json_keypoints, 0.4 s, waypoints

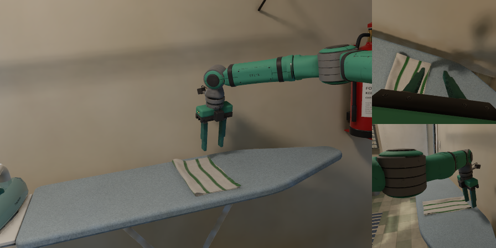R 443 706 937, 14 20 -97, 81 -59 0, 60. Camera -664 150 1354, 83 50 -25, 49 -87 -9
{"arm": {"points": [426.6, 682.5, 1053.7, 411.1, 729.8, 937.4, 475.6, 682.4, 937.0]}}

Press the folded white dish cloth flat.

{"arm": {"points": [391.5, 605.4, 1122.1, 366.1, 638.7, 1002.7, 425.7, 585.3, 1002.0]}}
